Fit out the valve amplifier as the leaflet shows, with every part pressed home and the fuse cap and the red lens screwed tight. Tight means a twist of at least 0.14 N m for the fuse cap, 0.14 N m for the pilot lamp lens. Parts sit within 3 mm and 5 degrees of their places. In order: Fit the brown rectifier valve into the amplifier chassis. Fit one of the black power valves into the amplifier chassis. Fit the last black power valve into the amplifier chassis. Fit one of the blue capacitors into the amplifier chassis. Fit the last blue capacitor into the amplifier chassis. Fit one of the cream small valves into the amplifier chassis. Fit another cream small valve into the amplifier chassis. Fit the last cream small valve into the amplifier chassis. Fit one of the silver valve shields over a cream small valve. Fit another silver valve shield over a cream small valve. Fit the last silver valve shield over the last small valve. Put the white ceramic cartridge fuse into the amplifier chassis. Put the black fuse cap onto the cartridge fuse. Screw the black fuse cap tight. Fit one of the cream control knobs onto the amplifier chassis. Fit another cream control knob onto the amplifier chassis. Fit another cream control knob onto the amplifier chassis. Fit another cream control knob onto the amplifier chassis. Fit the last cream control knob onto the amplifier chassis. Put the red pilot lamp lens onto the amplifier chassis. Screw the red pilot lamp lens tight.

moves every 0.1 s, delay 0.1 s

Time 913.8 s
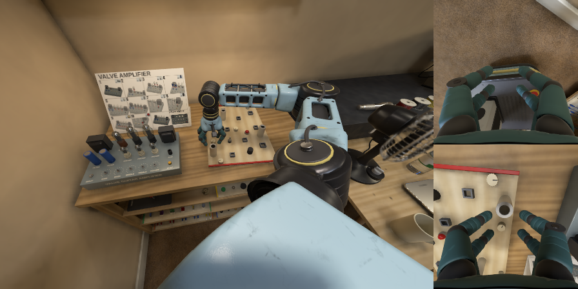C550 R497621358500600500402500482043t518471631i519530631m481529631r481471631e571560339 L448747174507599493440510579040t519528631i519472631m481472631r481527631e440616171 E453550

R502513499
R502516499
R501515499
R500512499
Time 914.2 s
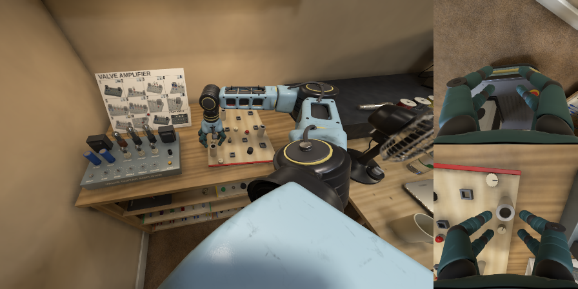C550 R497626358500600500402500482043t518471631i519530631m481529631r481471631e570561339 L448747174507599493440510579040t519528631i519472631m481472631r481527631e440616171 E453550

hold
hold
R501500499
hold
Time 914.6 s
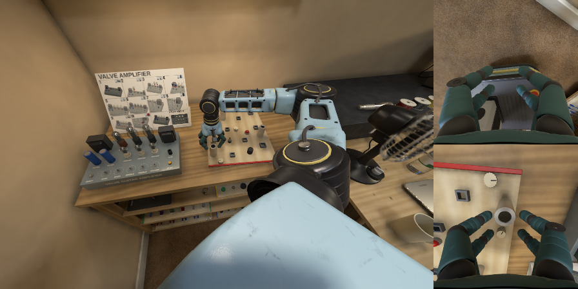C550 R497628358500600500402500482043t518471631i519530631m481529631r481471631e570562339 L448747174507599493440510579040t519528631i519472631m481472631r481527631e440616171 E453550

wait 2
Rt500506500i500494500m500494500r500506500
Rt500502500i500497500m500498500r500502500
Rt500505499i500491498m500491498r500509498
Rt500505500i500494500m500495500r500505500
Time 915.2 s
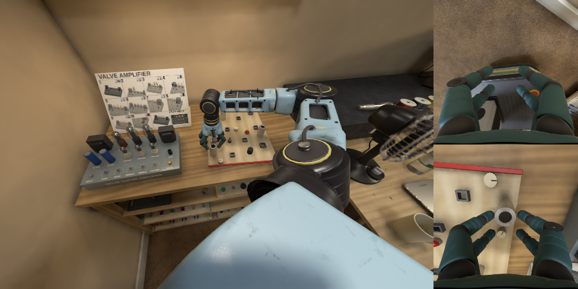C550 R497628358500600500402500482035t518474631i519526631m481526631r481474631e570562339 L449747174507599493440510579040t519528631i519472631m481472631r481527631e440616171 E453550

Rt500504500
Rt500499501i500501501m500497501r500503501
Rm500496501r500503501
Rt500502500i500496499m500498500r500502500
Rt500508498i500487496m500491497r500509497
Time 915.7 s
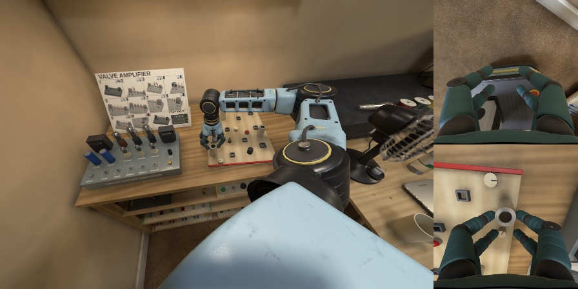C550 R497628358500600500402500482032t518475631i519524631m481520631r481480631e570562339 L448747174507599493440510579040t519528631i519472631m481472631r481527631e440616171 E453550

Rt500514496i500480493m500484493r500516494
Rt500515495i500479492m500483493r500517493
R500500499i500479493m500487495r500513495
Rm500494498r500506498
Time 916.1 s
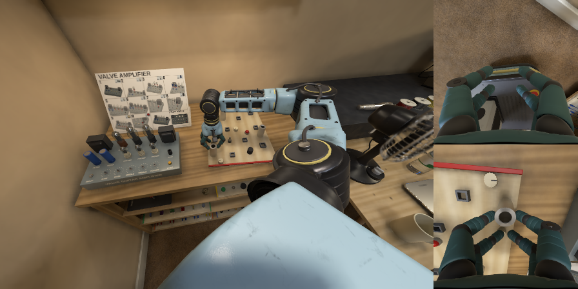C550 R497628358500600500402500482027t518478631i519521631m481506626r481493626e570562339 L448747174507599493440510579040t519528631i519472631m481472631r481527631e440616171 E453550

Ri500478492
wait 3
R501491499
R501483499
R500476499
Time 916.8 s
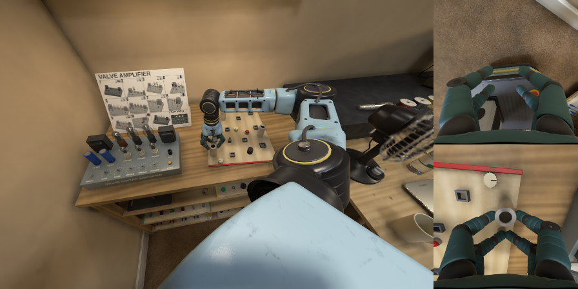C550 R497627358500600500402500482027t518478631i519521631m481506626r481493627e571561339 L449747174507599493440510579040t519528631i519472631m481472631r481527631e440616170 E453550

R500475499
R500482499
R500489499
hold
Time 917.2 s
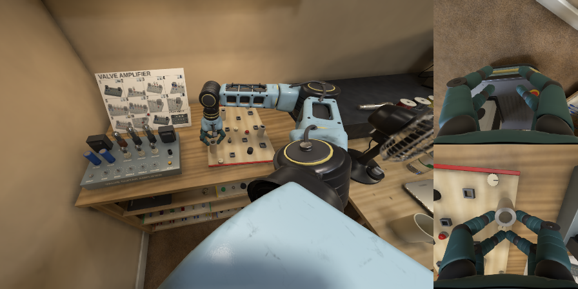C550 R497620358500600500402500482027t518478631i519521631m481506626r481493627e571560339 L448747174507599493440510579040t519528631i519472631m481472631r481527631e440616171 E453550

hold
hold
B501500500
R501500499 B509504500
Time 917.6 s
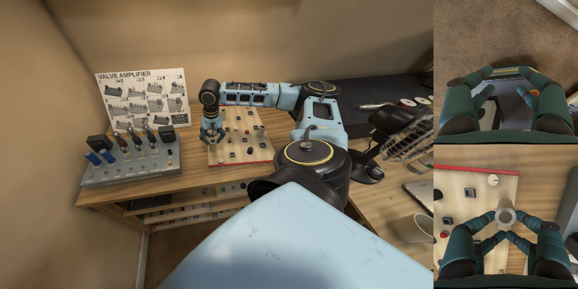C550 R497620358500600500402500482027t518478631i519521631m481506626r481493627e571560339 L448747174507600493440510579040t519528631i519472631m481472631r481527631e440616171 E453550

B522510499
B533516498
B535517499
B528513499
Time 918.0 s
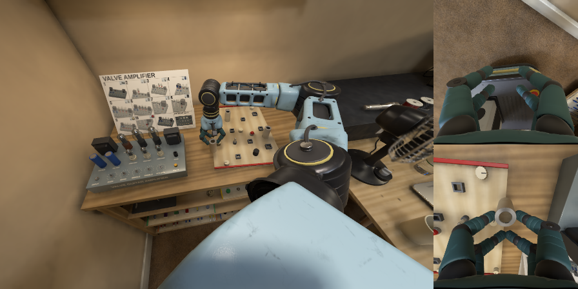C550 R497620358500600500402500482027t518478631i519521631m481506626r481493627e571560338 L449747174507599493440510579040t519528631i519472631m481472631r481527631e440616170 E453550

B514506500
hold
hold
hold
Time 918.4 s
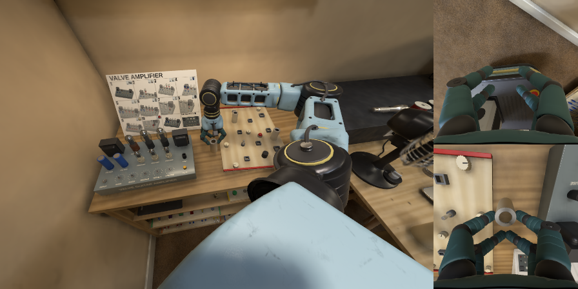C550 R498619358500600500402500482027t518478631i519521631m481506626r481493627e571559338 L448746174507600493440510579040t519528631i519472631m481472631r481527631e439616171 E453550

hold
hold
hold
hold
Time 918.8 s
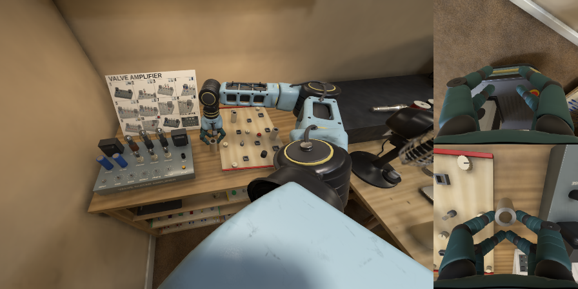C550 R497620358500600500402500482027t518478631i519521631m481506626r481493627e572560338 L449747174507599493440510579040t519528631i519472631m481472631r481527631e440616170 E453550

hold
R496489498500497500500
R488478496500493500500
R475468492500484500500
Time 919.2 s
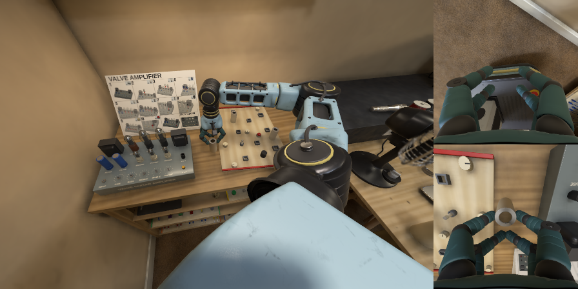C550 R496617358500600500402500480027t518478631i519521631m481506626r481493627e570560339 L448746174507599493440510579040t519528631i519472631m481472631r481527631e440616170 E453550

R461463488500476500500
R446462484500466500500
R435462481500460500500
R428465479500455500500
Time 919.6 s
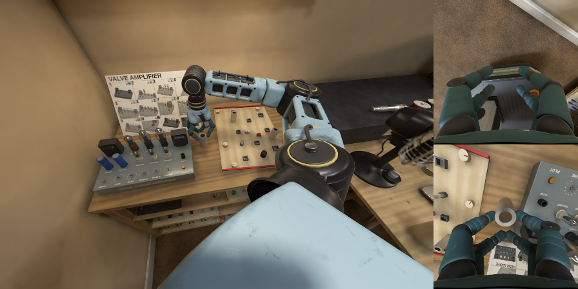C550 R480605354500600500414500448027t518478631i519521631m481506626r481493627e555562344 L448746174507599493440510579040t519528631i519472631m481472631r481527631e440616171 E453550

R425469477500453500500
R423472476500452501500e420490501
R423475476501451501500e423478495
R422477476501451501500e424475487
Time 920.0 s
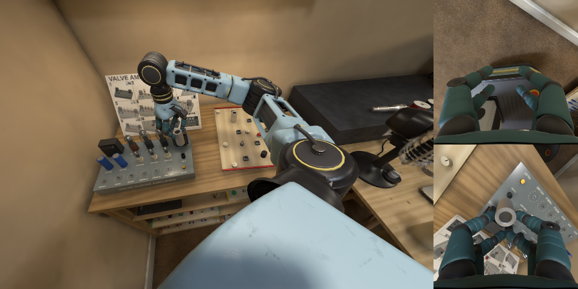C550 R456596346501600499454499411027t518478631i519521631m481506626r481493627e529560345 L449747174507599493440510579040t519528631i519472631m481472631r481527631e440616171 E453550

R423480477501451501500e425477479
R427483478501454502500e429481472
R434488480501458502500e436483468
R445493484501464502500
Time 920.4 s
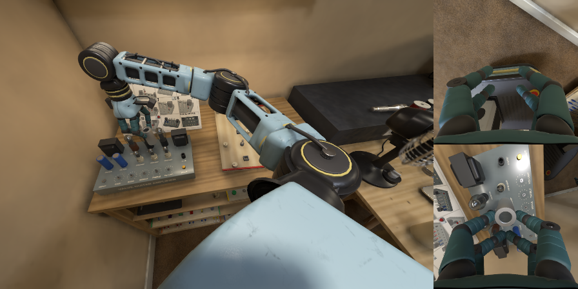C550 R431589339501600499506499400027t518478631i519521631m481506626r481493627e505553337 L449746174507599493440510579040t519528631i519472631m481472631r481527631e440616170 E453550

R455497487501471502500
R468501491501479502500
R479507494501486502500
R489516498
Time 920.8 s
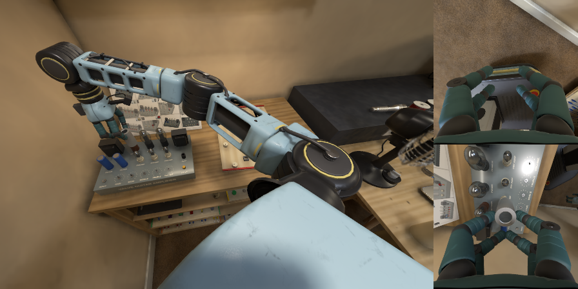C550 R418589336501600500534499406027t518478631i519521631m481506626r481493627e493550328 L449747174507599493440510579040t519528631i519472631m481472631r481527631e441616171 E453550

R496524500
R500525501500499501500
R501521501
R501512500
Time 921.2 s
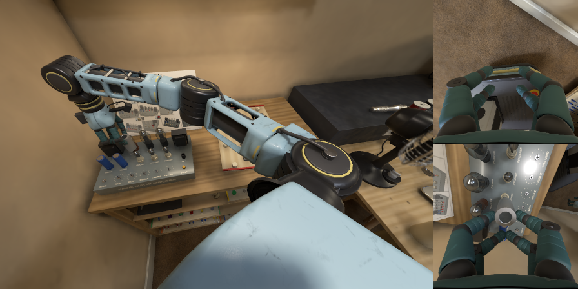C550 R417597335500600500537500407027t518478631i519521631m481506626r481493627e492554328 L449747174507599493440510579040t519528631i519472631m481472631r481527631e441616171 E453550

hold
hold
R502500500
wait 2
R501502501
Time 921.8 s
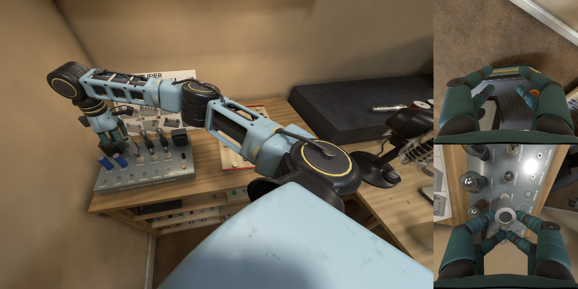C550 R417599335500600500537500407027t518478631i519521631m481506626r481493627e493555328 L449747174507599493440510579040t519528631i519472631m481472631r481527631e441616171 E453550

R501505502499500499500
R501509502
R501513501
R501518500
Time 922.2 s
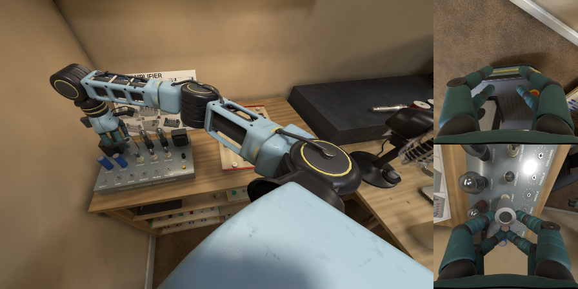C550 R417601336501600499536499407027t518478631i519521631m481506626r481493627e492556328 L449747174507599493440510579040t519528631i519472631m481472631r481527631e441616171 E453550

R501521499
R501522500
R502523500
R502521500
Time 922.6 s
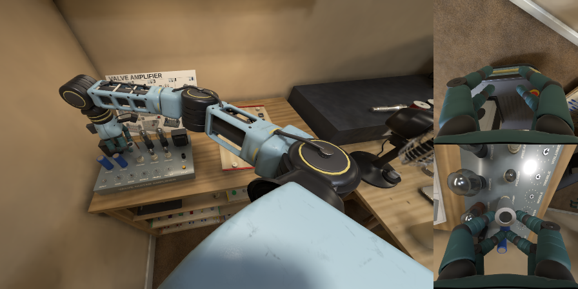C550 R416609336501600499537499407027t518478631i519521631m481506626r481493627e492559327 L449747174507599493440510579040t519528631i519472631m481472631r481527631e441616171 E453550

R502517500
R501513499
R501510500
R501509500
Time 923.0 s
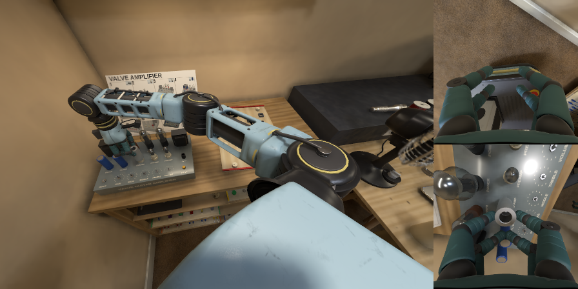C550 R416614336501600499537499407027t518478631i519521631m481506626r481493627e492562327 L449747174507599493440510579040t519528631i519472631m481472631r481527631e441616171 E453550

R501508500
R502506500
hold
hold
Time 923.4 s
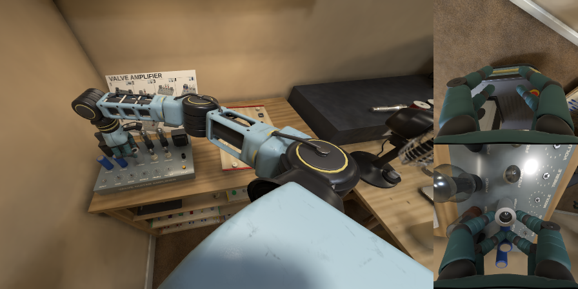C550 R417616336501600499537499407027t518478631i519521631m481506626r481493627e492563327 L449747174507599493440510579040t519528631i519472631m481472631r481527631e441616171 E453550

hold
R501499499
hold
R501501499t500519493i500470486m500488493r500513493
R501504500t500521492i500467483m500485491r500515491
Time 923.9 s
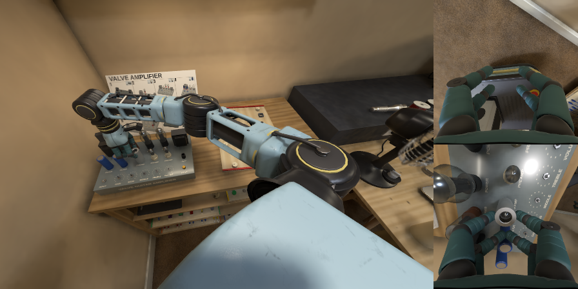C550 R416616336501600499536499407027t518478631i519521631m481506626r481493627e492563327 L449747174507599493440510579040t519528631i519472631m481472631r481527631e441616171 E453550

R502508500t500522492i500466483m500484491r500516491
R502509500
R502511500
R501515500
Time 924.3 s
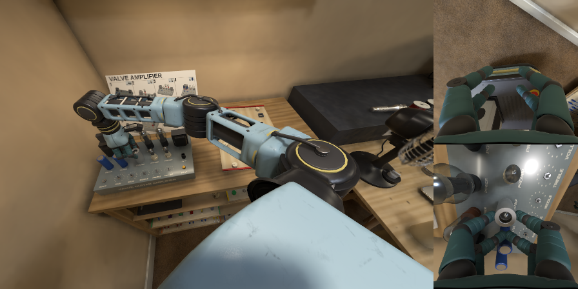C550 R416617336501600499537499407026t518478630i519521631m481505626r481494626e492564327 L449747174507600493440510579040t519528631i519472631m481472631r481527631e440616171 E453550

R501516500
Rt500523491i500467484
R501512501
Ri500466483m500484490r500516490
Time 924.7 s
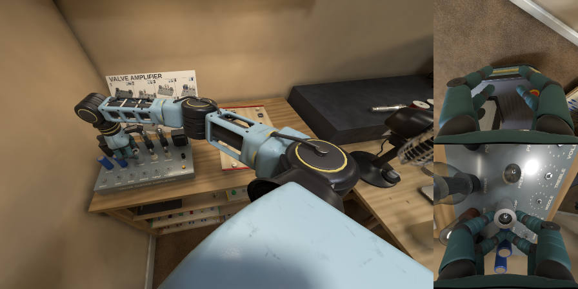C550 R416619337501600500537499407026t518478630i519520630m481505626r481494626e491564327 L448747174507600493440510579040t519528631i519472631m481472631r481527631e440616172 E453550

hold
Rt500524490i500465482m500483489r500518489
R501510501t500519493i500472488m500486492r500514492
R501508501t500506498i500490497m500495498r500505498
R501505501t500499500i500501500m500501500r500499500
R501502501t500497500i500503500m500503500r500497500
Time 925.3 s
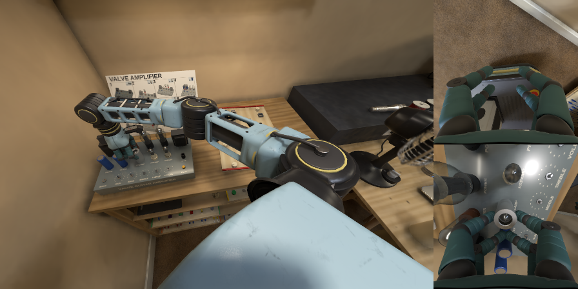C550 R416620336501600500537499407028t518477630i519522630m481506626r481493627e491565327 L449747174507600493440510579040t519528631i519472631m481472631r481527631e440616171 E453550

R501497501t500495500i500505500m500505500r500495500
R502494500t500492501i500507500m500516503r500485503
Rt500495501i500507500m500517504r500483504
Rt500499501i500503501m500516504r500485504
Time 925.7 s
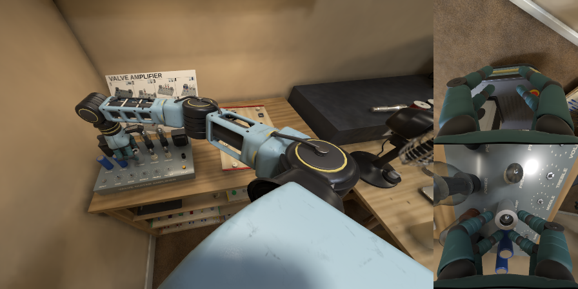C550 R416619336501600499536499407042t518471631i519528631m481517629r481482629e492564327 L449747174507599493440510579040t519528631i519472631m481472631r481527631e440616171 E453550

Rm500510502r500490502
Ri500499500m500506501
hold
Rr500498500
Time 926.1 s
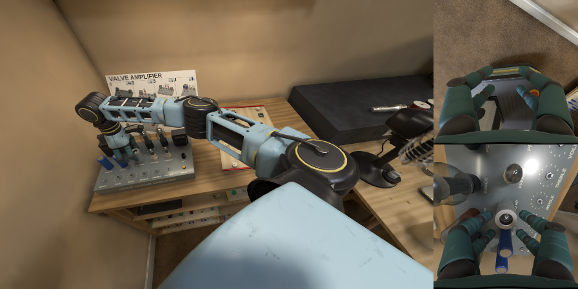C550 R416619336501600499537499407041t518472631i519529631m481528631r481473631e492564327 L449747174507599493440510579040t519528631i519472631m481472631r481527631e441616171 E453550

hold
R503500500
Re501497502
hold
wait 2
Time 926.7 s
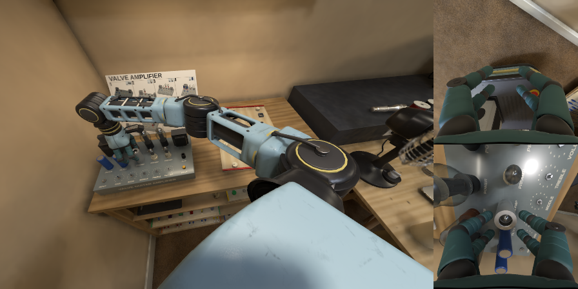C550 R417619336501600499537499407041t518472631i519529631m481528631r481472631e493563327 L449746174507600493440510579040t519528631i519472631m481472631r481527631e440616170 E453550

hold
R501487500t500499500i500501500m500502500r500498500
R501473500
R501453500
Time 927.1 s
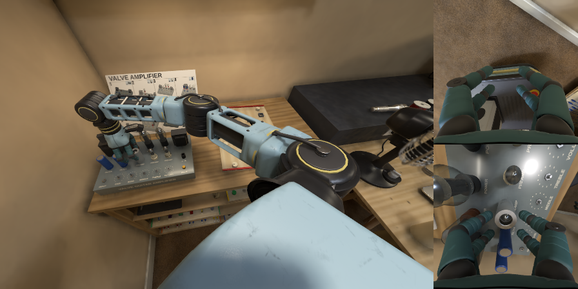C550 R417615336501600499536499407042t518471631i519529631m481529631r481471631e493562328 L449746174507599493440510579040t519528631i519472631m481472631r481527631e440616170 E453550

R503443500t500499500
R507450503501503500500
R513465507501506500500
R525481517502514499500
